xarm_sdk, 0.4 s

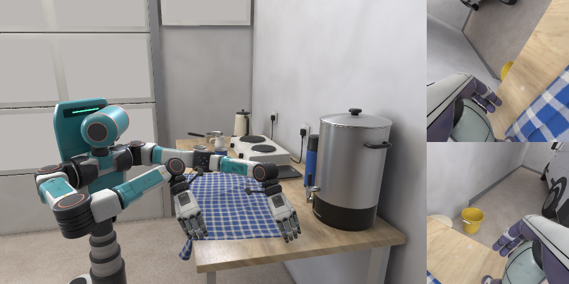R 603 3 959, 25 22 -94, 73 -68 4, 40, tips 15 20 122, 21 75 123, 4 75 123, -12 76 119, -28 77 107. L 808 210 905, 24 22 -95, -63 78 2, 49, tips 15 -16 122, 21 -81 123, 4 -79 123, -12 -81 119, -27 -82 106. Camera 1087 -608 1478, -56 78 -28, 82 57 -2
right.set_servo_cartesian([603.4, 3.0, 958.7, 177.9, -19.7, 47.6])
right.set_gripper_position(366)
right.move_thumb(14.7, 19.9, 121.9)
right.move_index(21.2, 74.7, 122.9)
right.move_middle(4.3, 75.1, 123.2)
right.move_ring(-12.3, 75.5, 119.3)
right.move_little(-27.9, 77.3, 107.3)
left.set_servo_cartesian([808.3, 210.2, 904.8, 178.9, 19.0, -141.4])
left.set_gripper_position(449)
left.move_thumb(15.4, -15.9, 122.1)
left.move_index(21.0, -81.1, 123.2)
left.move_middle(4.1, -78.9, 122.9)
left.move_ring(-12.2, -81.1, 119.4)
left.move_little(-27.5, -82.3, 106.2)

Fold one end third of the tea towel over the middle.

right.set_servo_cartesian([603.3, 3.3, 958.7, 177.8, -19.7, 47.6])
right.set_gripper_position(365)
right.move_thumb(14.8, 19.6, 121.9)
right.move_index(21.2, 74.8, 122.9)
right.move_ring(-12.3, 76.0, 119.3)
right.move_little(-27.9, 77.4, 106.8)
left.set_servo_cartesian([808.1, 211.0, 892.9, 178.9, 19.0, -141.3])
left.set_gripper_position(460)
left.move_thumb(15.2, -15.1, 122.1)
left.move_index(21.0, -80.6, 123.2)
left.move_middle(4.1, -80.0, 122.9)
left.move_ring(-12.3, -81.4, 119.4)
left.move_little(-27.2, -83.0, 105.9)
